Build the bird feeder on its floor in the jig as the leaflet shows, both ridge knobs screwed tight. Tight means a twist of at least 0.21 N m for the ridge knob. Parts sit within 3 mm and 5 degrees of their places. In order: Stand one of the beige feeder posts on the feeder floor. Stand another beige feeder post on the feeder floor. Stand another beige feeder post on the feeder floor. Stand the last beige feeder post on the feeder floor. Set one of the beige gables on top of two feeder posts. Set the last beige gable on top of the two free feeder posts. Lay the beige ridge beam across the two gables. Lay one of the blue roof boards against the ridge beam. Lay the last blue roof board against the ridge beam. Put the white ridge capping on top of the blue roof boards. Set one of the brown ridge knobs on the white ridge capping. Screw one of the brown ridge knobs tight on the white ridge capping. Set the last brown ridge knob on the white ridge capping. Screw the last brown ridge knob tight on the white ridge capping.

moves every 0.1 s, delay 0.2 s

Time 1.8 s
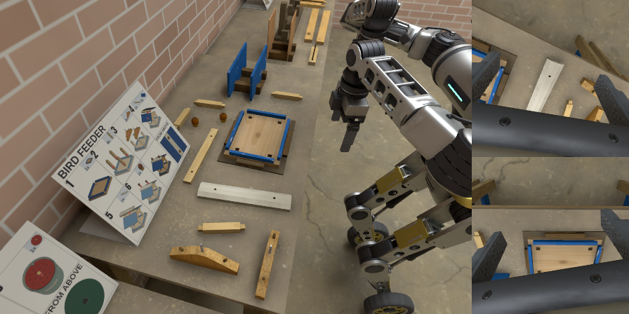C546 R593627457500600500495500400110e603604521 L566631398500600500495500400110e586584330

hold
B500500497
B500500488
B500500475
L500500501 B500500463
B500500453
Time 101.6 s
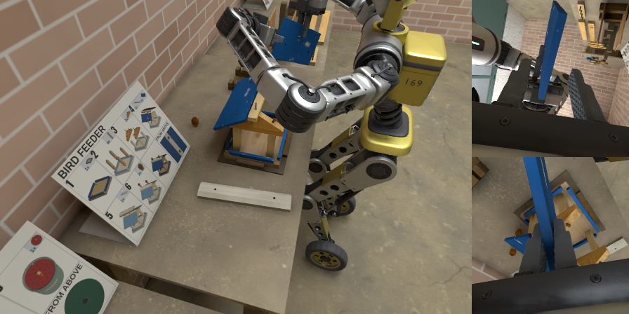C546 R555615507491599490575500434010e578589577 L529602478558547566425500566044e532596381

L512510513
L510508511
L508506509
L506505507
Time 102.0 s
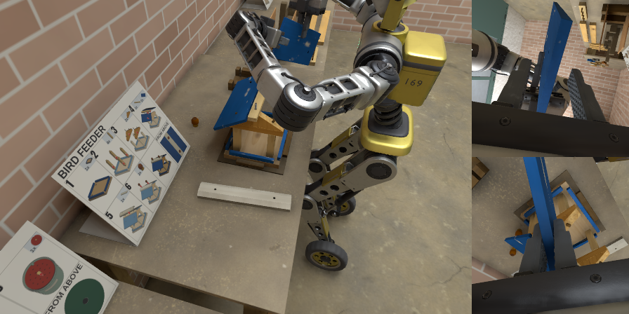C546 R555615507491599490575500434010e578589577 L534607484558547566425500566044e531597383

L503503503
hold
hold
L500500500500500500460
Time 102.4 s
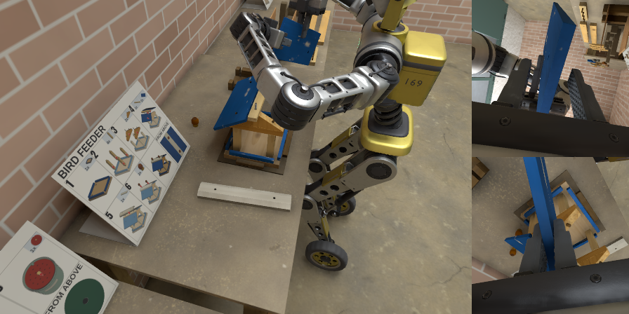C546 R555615507491599490575500434010e578589577 L536609486558547566425500566044e530597384

L500500500500500500460
L500500500500500500461
hold
hold
hold
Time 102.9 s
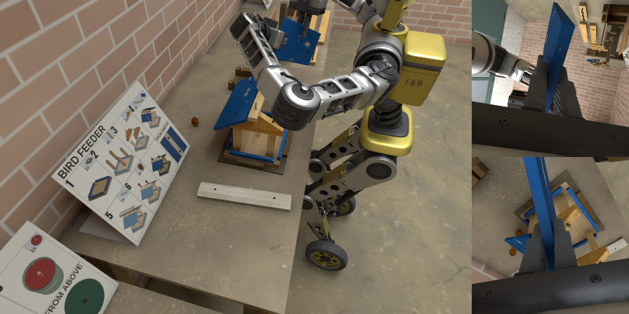C546 R555615507491599490575500434010e578589577 L536609486558547566425500566010e530597384

R500500500500500500530
hold
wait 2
R501494501
R502483502e506485500
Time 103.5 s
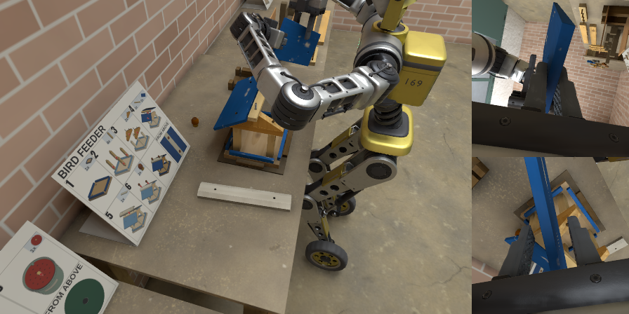C546 R555615507491599490575500434040e578589577 L536609486558548566425500566010e530597384

R503472503e511474500 L501495497
R503466503499502500500e511474498 L501488491502500501500
R501469504496507498500e509484500 L501486482505501506500
R497478505491513496500e509495505 L502489472510502512500
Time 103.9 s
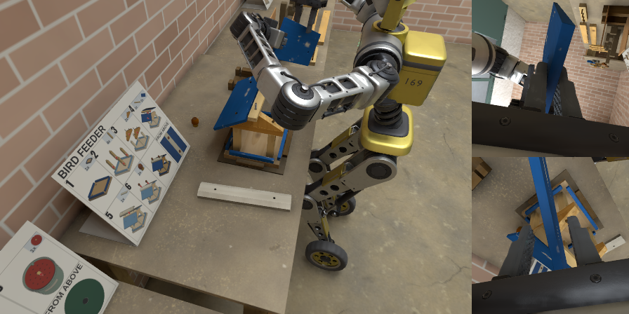C546 R555608508491599490575500434040e581583577 L536608486558548566425500566010e530597383

R493486506487518495500 L502494465515503517500
R490492508486521494500 L502498461518503521500
R488497509485521494500 L501502461518503523500
R487500508485521494500 L501504462518504524500
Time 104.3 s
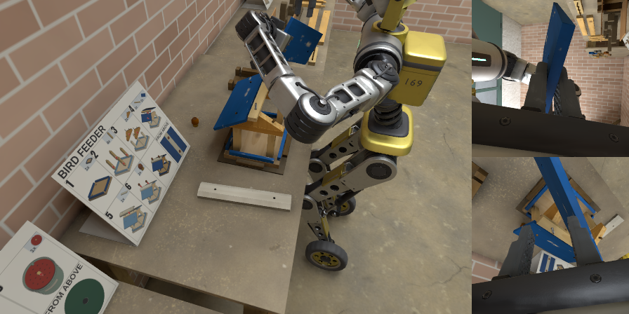C546 R554598510493597479562487422040e585580579 L537604474551548571428478566010e539599373

R487502508485522494500 L501507464518504524500
R488505508485522494500 L500509467518504524500
R490507507485521494500 L500511469519504524500
R490509506484521494500 L500514470519504524500
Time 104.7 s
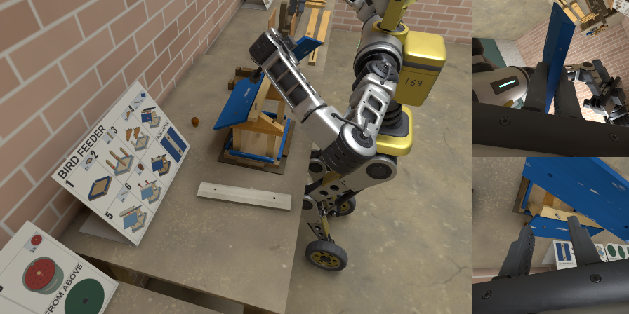C546 R549597513493592462536466413040e589586585 L538605459540544581445442559010e558607359

R491511505484522494500 L500517472518504524500e541516491
R491514505485522493500 L500520474518503524500
R493516503487520494500 L499523476519504524500
R495518501489516495500 L498527478518504524500
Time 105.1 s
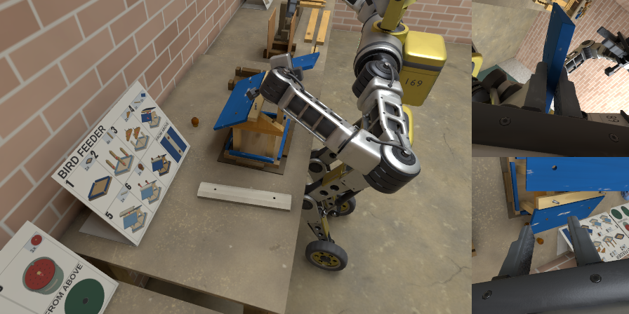C546 R544601517484580442498441419040e596594593 L538612444529531590479410538010e577613352

R497514500492511497500 L496531482518503525500
L496535486518503525500e509514501
R500501500 L496535490517503523500e499514502
R500500500 L496534494516503520500e491510502
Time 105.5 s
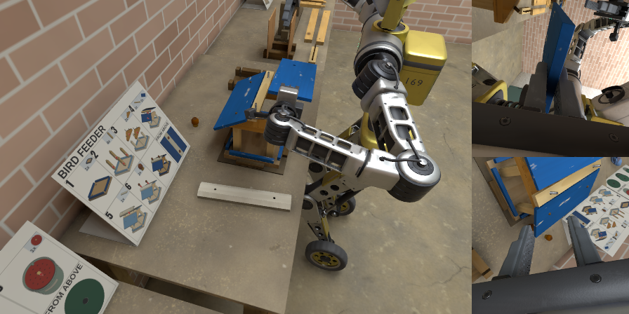C546 R542608517474571435474430434040e603601597 L537624434525515596516402511010e588618352

L495532497512502516500e487502501
L495528499506501510500e482494501
L494523501503501504500e480488500
L493518502e478487501
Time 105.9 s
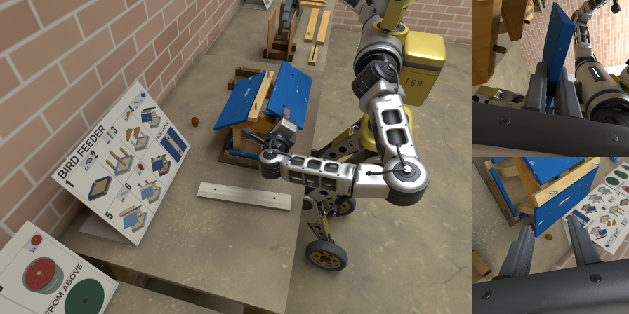C546 R542608517474571435474429434040e604601597 L535639431527501596544411488010e585622352

L494511502500500500500e485490501
L498504501
hold
L500499500501500500500
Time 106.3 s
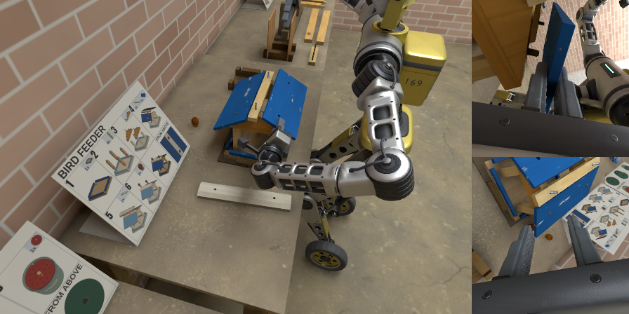C546 R542608517474571435474430434040e604601597 L532647432527500596548413486010e577618353

hold
hold
L500501501
L498503502502500500500
L497504502e491494501
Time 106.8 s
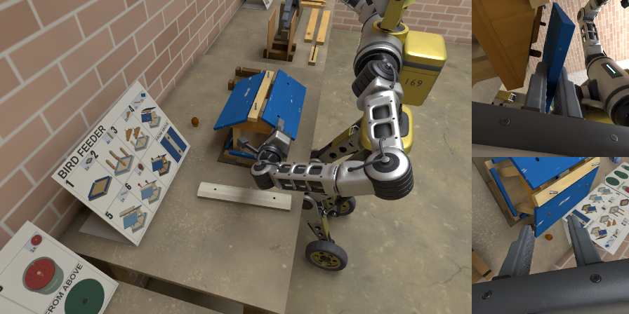C546 R542608517474571435474430434040e604601597 L532648432527500596548413486010e577617353

L497504501e489494502
L498505501e490495502
L498504501e491495502
L497505501
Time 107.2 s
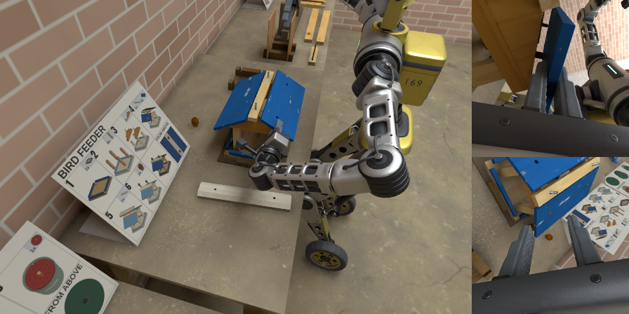C546 R542608517474571435474430434040e604601597 L531649432527499596548414485010e573616353

L496506501500500500500
L497504501
L499502501
hold
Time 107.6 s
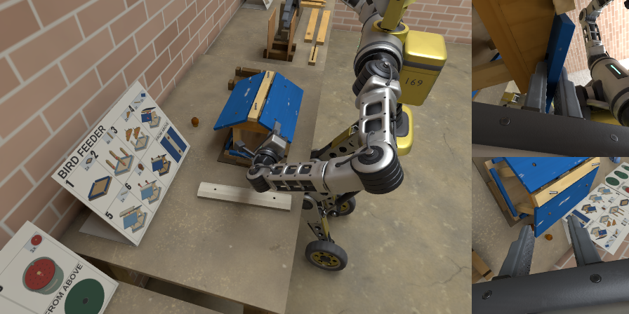C546 R542608517474571435474430434040e604601597 L530652433528499596548414485010e570614354

L500500500
hold
hold
L500500500500500500524
hold
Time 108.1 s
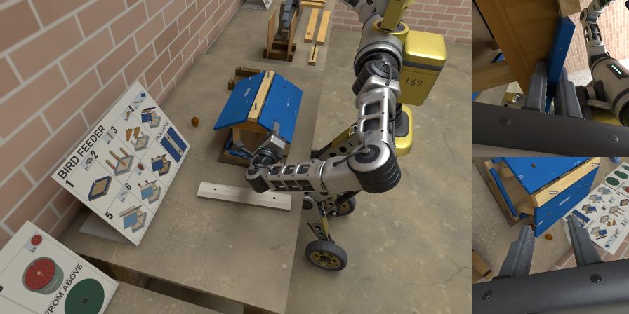C546 R542608517474571435474430434040e604601597 L529652433528499596548414485010e569614354

hold
hold
L498500494
L495500483e499497499
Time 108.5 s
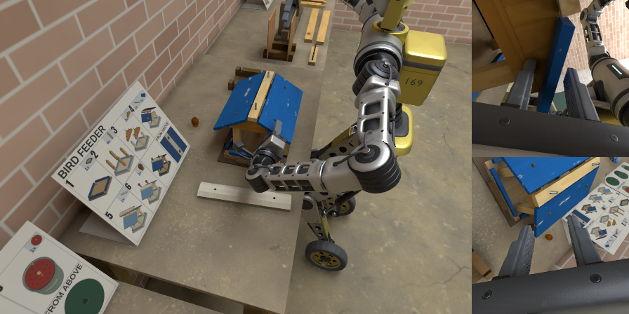C546 R542608517474571435474430434040e604601597 L529652433528499596548414485034e569614354

L493500474499499500500e501493498
L492501472496499500500
L495503473492498500500
L500505474487496500500
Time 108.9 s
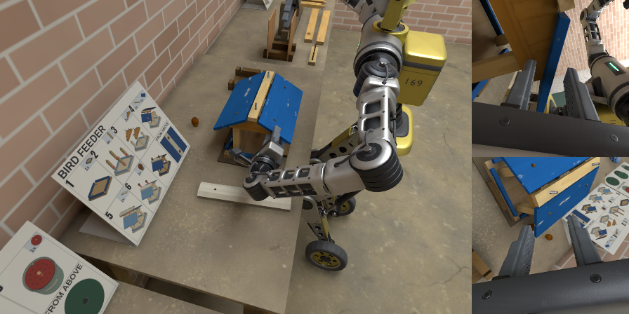C546 R542608517474571435474430434040e604601597 L527653425527501596548413487034e569612354

L504507476483495499540
L506509478482494499540
L504511480482494500534
L500512480482495500500
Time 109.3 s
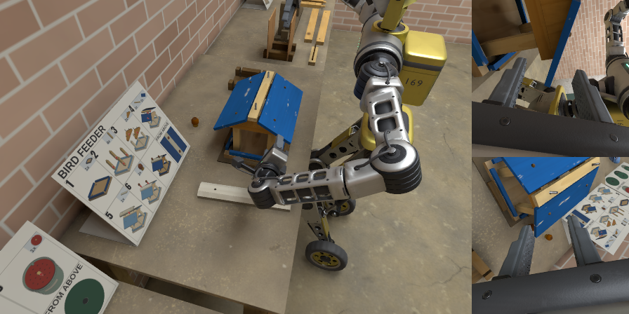C546 R542608517474571435474430434040e604601597 L527655413521521595548412509070e578611352

L494513481481495499500
L489513484481495499500
L486512488482495500500
L483512492482494500500
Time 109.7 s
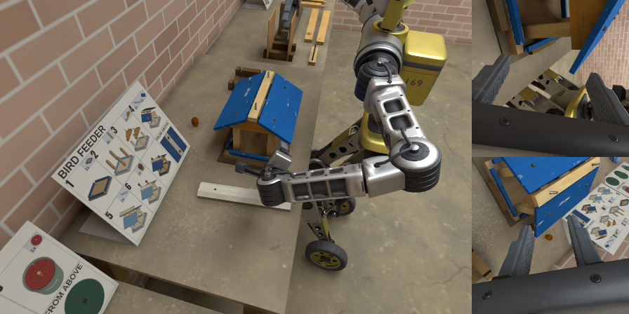C546 R542608517474571435474430434040e604601597 L526660405513547587545419537089e586609351

L481512494482494499500
L481511495482495499500
L481510496482495500500
L481509497482494500500
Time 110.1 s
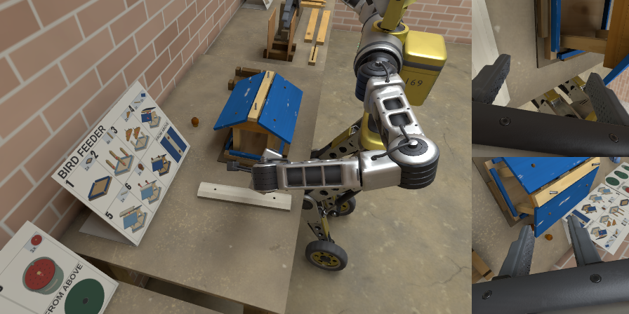C546 R542608517474571435474430434040e604601597 L520665401508567574541430559089e583607351

L482509497481494500500
L481509497481494500500
L481509498482495499500
L480510499482495499500
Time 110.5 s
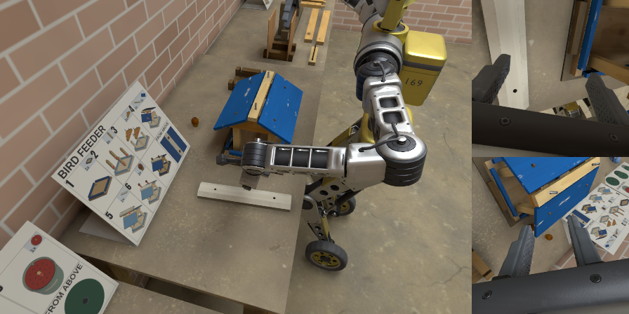C546 R542608517474571435474430434040e604601597 L510670400502587550534453581089e577606352

L480510499482494500500
L480511499482494500500
L481513499482495500500
L483516500483495500500
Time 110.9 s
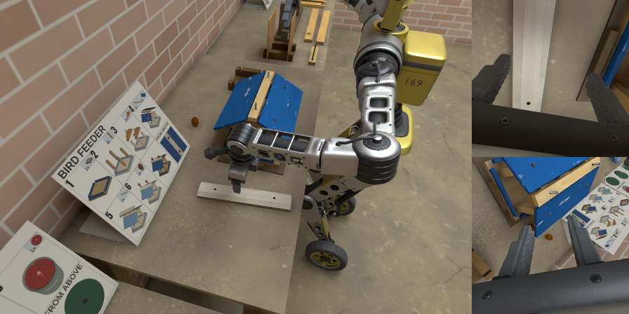C546 R542608517474571435474430434040e604601597 L502674399500597524526476594089e567607355

L489521499486496500500
L496524499492498500500
L500519499497499500500
L500509500
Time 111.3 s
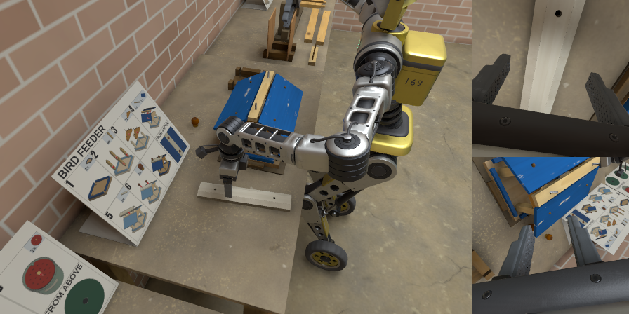C546 R542608518474571435474430434040e604601597 L495682399500600502519498598089e556611360

L500502500
hold
hold
L500509500
L500518500
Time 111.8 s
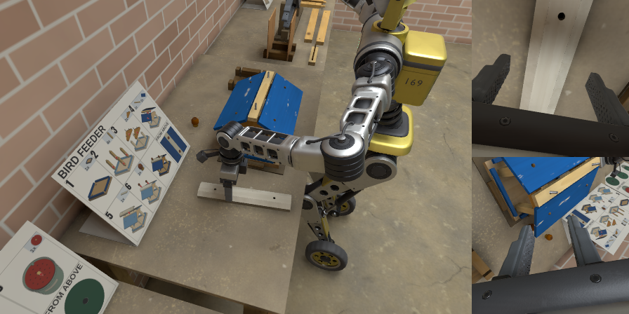C546 R542608517474571435474430434040e604601597 L495686399500600500519500598089e554612361

L500521500500500499500
L499518500
L500514500
L500510500
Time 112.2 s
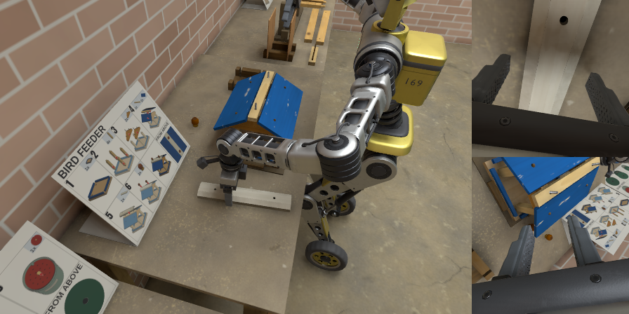C546 R542608517474571435474430434040e604601597 L495693399501600500519500598089e552614362

L500506500
hold
hold
L500500500500500500460
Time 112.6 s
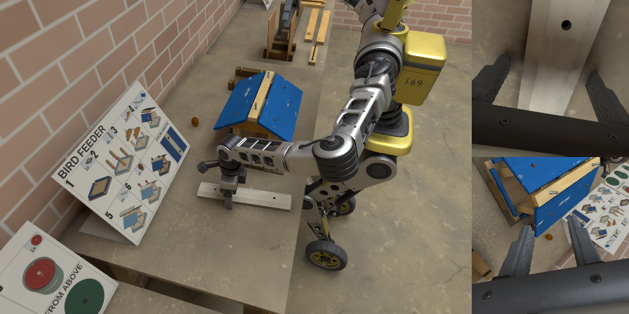C546 R542608517474571435474430434040e604601597 L495697399500600500519500598089e551615362

L500500500500500500460
L500500500500500500460
L500500500500500500490
L500499500500500500490
L500495500500500500490
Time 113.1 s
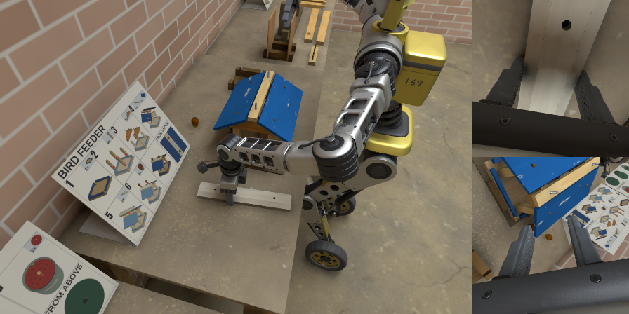C546 R542608517474571435474430434040e604601597 L495697399500600500519500598057e551615362

L499489500
L500481500
L501476500
L500483500
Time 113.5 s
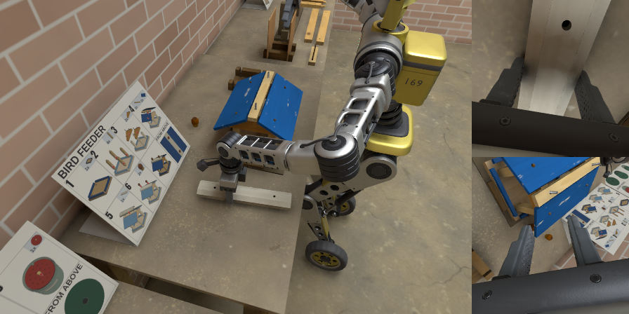C546 R542608517474571435474430434040e604601597 L495694399500600500519500598057e552614362

hold
hold
hold
hold
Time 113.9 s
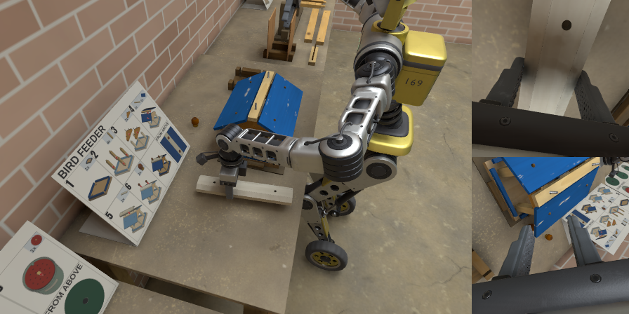C546 R542608517474571435474430434040e604601597 L495688398500600500519500598057e553613361

L500487501
L500472501500499500500
L500461501500495500500
L501457502500491499500
L502453504500486499500
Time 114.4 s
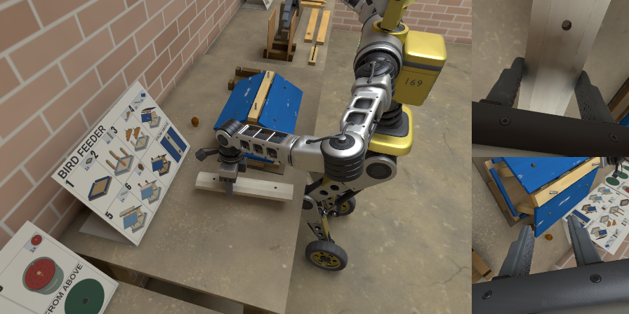C546 R542608517474571435474430434040e604601597 L495682399500600500518500598057e554612360

L502450505500482500500
L503449506500480500500
L504449508500479500500
L506451512500477500500
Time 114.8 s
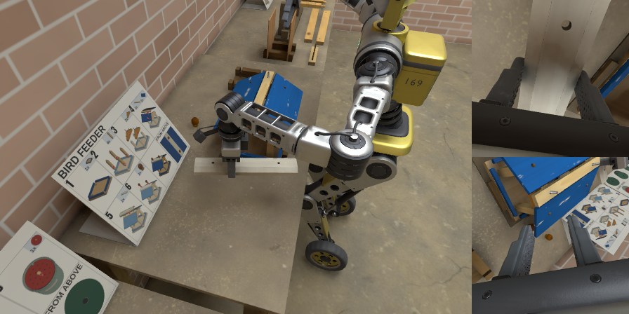C546 R542608517474571435474430434040e604601597 L496662400500600500498500600057e555610360

Re500500499 L508453517500476499500e487493508
L509456522500476499500
L510458527500476500500
L513464533500476500500e482485515
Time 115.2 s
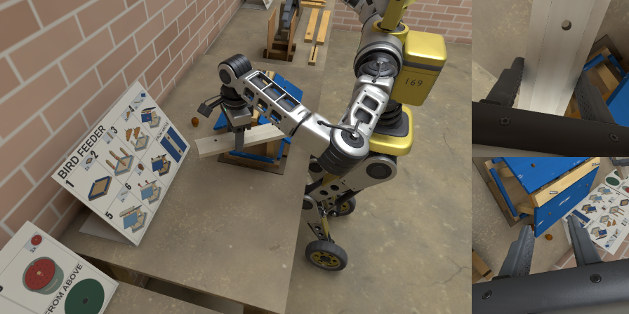C546 R542608517474571435474430434040e604601597 L498640405500600501463499593057e552608362

L515469537500476499500e484476515
L516476541500476499500e484478516
L518483544501476500500
L519492546501477500500
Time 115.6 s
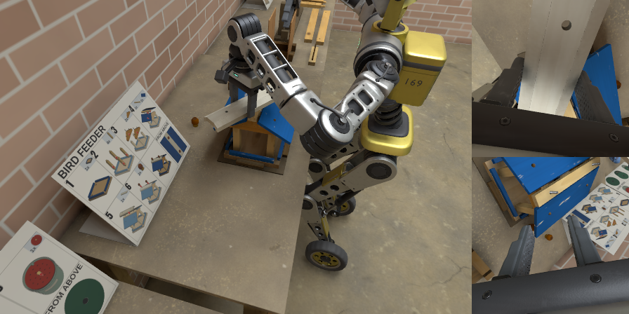C546 R542608517474571435474430434040e604602597 L504623419500600500432500574057e544601368

L519498546501479500500e485481522
L517506544501481499500e487483521
L515513540501483500500e488487520
L512522532501488500500e491491516
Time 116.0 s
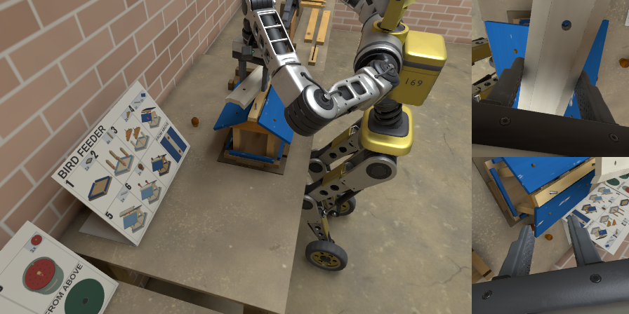C546 R542608517474571435474430434040e604602597 L512619439499600500411499546057e536593377

L508527522501493500500e494498509
L504527512e496505504
L501525506e498506500
L500520502e499507498
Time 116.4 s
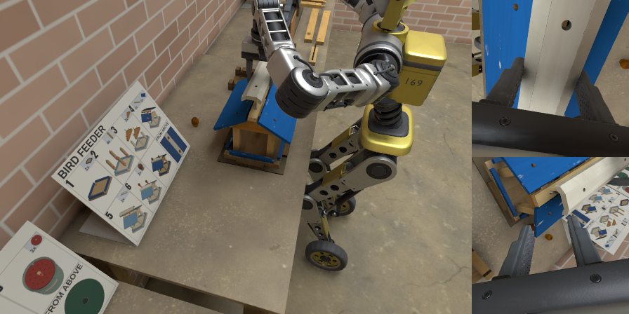C546 R542608518474571435474430434040e604601597 L517628453499600500404499529057e532589384

L500515500
L499508500
hold
L500500500
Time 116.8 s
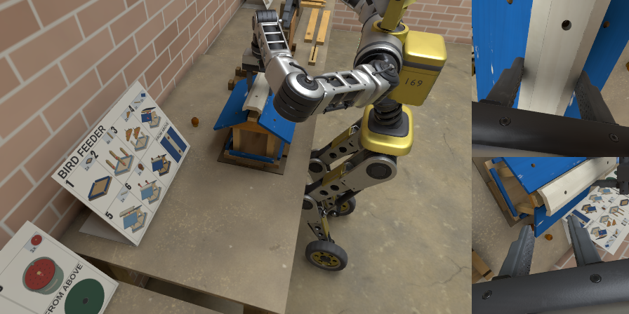C546 R542608517474571435474430434040e604602597 L518636455499600500404499528057e531592384

hold
hold
L500501500500499500500
L500502499
L500503499
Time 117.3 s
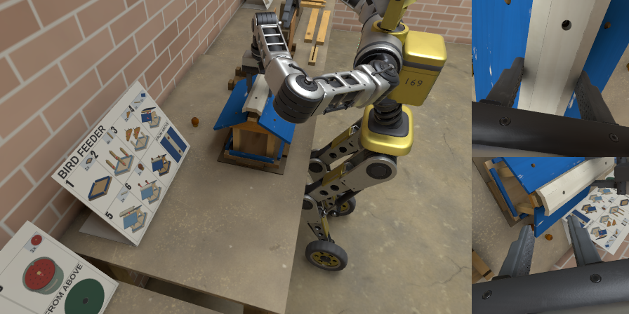C546 R542608517474571435474430434040e604602597 L518638455499600501404499528057e531592384

L500504500
L500505500
L500506500
L500507500
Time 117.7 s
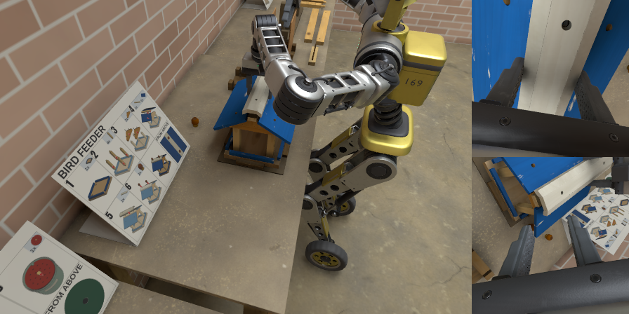C546 R542608517474571435474430434040e604602597 L518639455499600500404499527057e531593384

L500508501
L500508501
L501508500
L501506499
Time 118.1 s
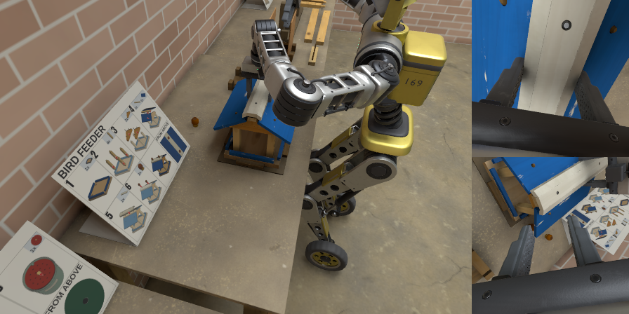C546 R542608517474571435474430434040e604602597 L518643455499600500404499527057e531594384

L500504499
hold
hold
L500502500500500500525
hold
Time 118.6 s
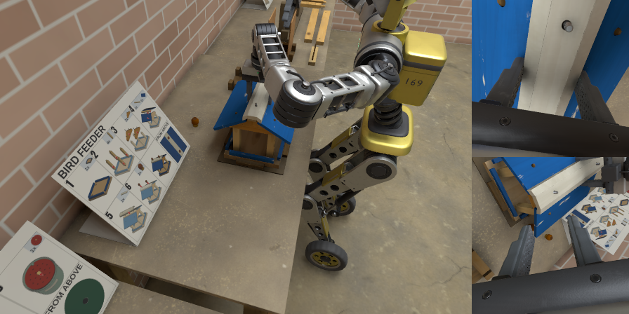C546 R542608517474571435474430434040e604601597 L518645455499600500404499528057e531595383

hold
hold
L500498500
L500490500
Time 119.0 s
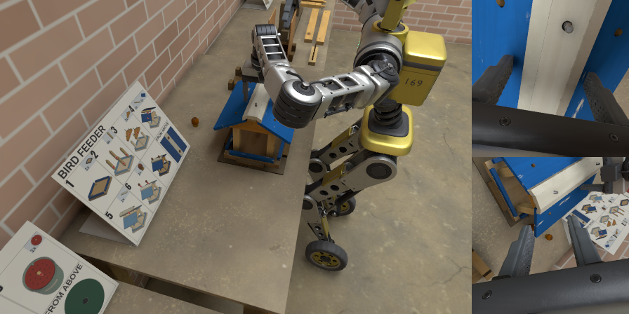C546 R542608517474571435474430434040e604602597 L518646455499600500404499528082e531595383

L499480500
L500472500
L500470500
L500481500
